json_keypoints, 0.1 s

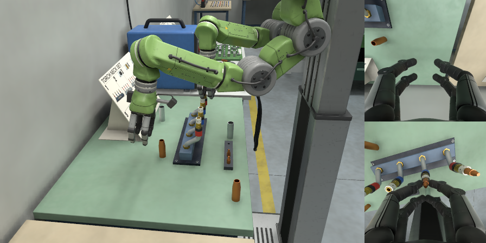R 296 -63 186, 0 0 -100, -23 -97 0, 9, tips 19 -11 146, 18 14 147, -18 6 147, -18 -7 147. L 469 305 199, 17 0 -99, 0 100 0, 34, tips 18 25 147, 18 -25 146, -18 -25 146, -18 25 146. Base. Camera 230 1089 652, 13 -88 -45, -99 -13 -3
{"right": {"points": [296.4, -62.5, 306.0, 299.5, -48.9, 186.0, 293.0, -76.9, 186.1], "thumb": [18.5, -10.8, 146.4], "index": [18.4, 14.0, 146.7], "middle": [-18.4, 5.9, 146.7], "ring": [-18.4, -6.7, 146.6]}, "left": {"points": [449.5, 305.9, 317.8, 469.5, 332.6, 199.4, 469.4, 278.2, 199.5], "thumb": [18.4, 25.2, 146.6], "index": [18.4, -25.2, 146.3], "middle": [-18.4, -25.0, 146.3], "ring": [-18.4, 24.8, 146.4]}, "base": [0.0, 0.0, 0.000]}

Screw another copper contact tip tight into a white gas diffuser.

{"right": {"points": [296.5, -62.0, 306.3, 298.6, -52.7, 186.2, 293.9, -72.2, 186.3], "thumb": [18.5, 11.7, 134.9], "index": [18.4, -16.9, 129.7], "middle": [-18.4, -22.2, 128.2], "ring": [-18.4, 21.4, 128.5]}, "left": {"points": [449.4, 305.8, 317.8, 469.5, 332.6, 199.4, 469.3, 278.2, 199.6], "thumb": [18.3, 25.5, 146.5], "index": [18.4, -25.1, 146.3], "middle": [-18.4, -24.2, 146.2], "ring": [-18.4, 24.3, 146.3]}, "base": [0.0, -0.2, -0.001]}
